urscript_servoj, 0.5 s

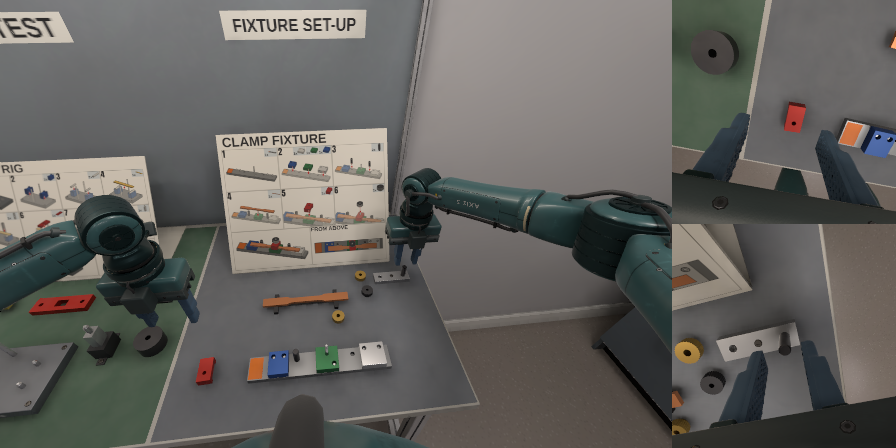R joints 77 31 -94 63 -95 75 -146, 571 -229 70, 0 -1 -100, -1 -100 1, 31. L joints 56 54 -61 113 73 -97 53, 414 245 144, 0 0 -100, 0 -100 0, 60. Torso joints 496. Base. Head -6 40. Camera 114 -9 583, 76 -8 -64, -10 -99 0
servoj([1.3425, 0.5354, -1.6474, 1.0975, -1.6627, 1.3169, -2.5501]) # right
rq_move(183) # right
servoj([0.9819, 0.9478, -1.0728, 1.9673, 1.2674, -1.6937, 0.9205]) # left
rq_move(117) # left
set_torso([0.496])
set_base([0.000, 0.000, 0.0000])
set_head([-0.1035, 0.6991])

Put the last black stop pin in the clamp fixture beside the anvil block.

servoj([1.2935, 0.5059, -1.6565, 1.0389, -1.6754, 1.2672, -2.5721]) # right
rq_move(189) # right
